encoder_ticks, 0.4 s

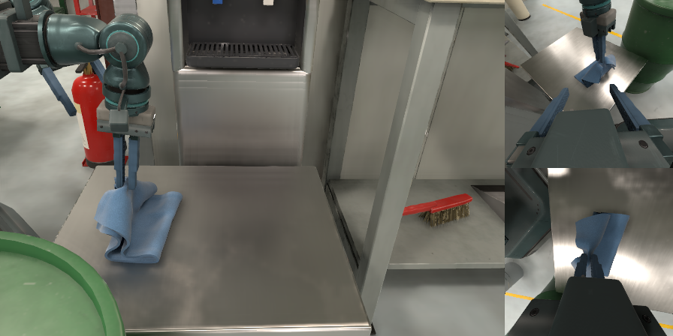R joints 43 7 17 0 -98 -88, 336 -438 533, -9 10 -99, 70 -70 -14, 8. L joints -38 7 14 43 -61 -63, 381 -274 616, 0 -77 -64, -100 0 0, 80. Torso joints 280. Camera 56 -971 909, 64 57 -52, 68 -74 3
2541,7,17,2053,935,1044,8,1611,7,14,2536,1349,1331,80,280

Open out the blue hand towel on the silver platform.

2540,6,16,2051,929,1046,7,1611,7,14,2536,1349,1331,80,280
